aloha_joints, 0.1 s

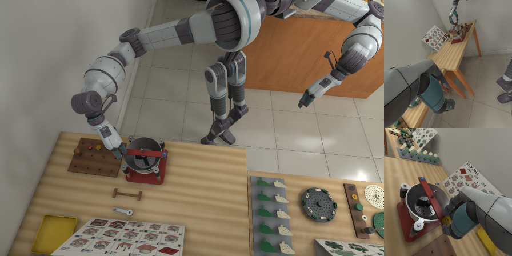R joints -49 27 82 104 91 -74 -43, 42 -813 187, 0 0 -100, 99 -14 0, 22, tips 21 36 153, 34 78 154, 9 79 154. L joints 76 52 -75 133 85 -59 -15, 414 22 226, -2 -2 -100, 2 100 -2, 23, tips 21 -28 153, 22 -88 154, 9 -54 93. Torso joints 546. Base. Camera 552 -855 1113, -36 34 -87, 64 77 3
[1.330, 0.904, -1.314, 2.316, 1.483, -1.038, -0.263, 0.19, 0.021, -0.028, 0.153, 0.022, -0.088, 0.154, 0.009, -0.054, 0.093, -0.850, 0.476, 1.433, 1.807, 1.582, -1.287, -0.751, 0.19, 0.021, 0.036, 0.153, 0.034, 0.078, 0.154, 0.009, 0.079, 0.154, 0.546, 0.000, 0.000, 0.000]

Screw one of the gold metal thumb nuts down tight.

[1.330, 0.903, -1.314, 2.316, 1.483, -1.039, -0.262, 0.20, 0.021, -0.028, 0.153, 0.022, -0.089, 0.154, 0.009, -0.054, 0.093, -0.851, 0.481, 1.431, 1.802, 1.586, -1.294, -0.755, 0.17, 0.022, 0.035, 0.153, 0.034, 0.077, 0.154, 0.009, 0.076, 0.154, 0.546, 0.000, 0.000, 0.000]
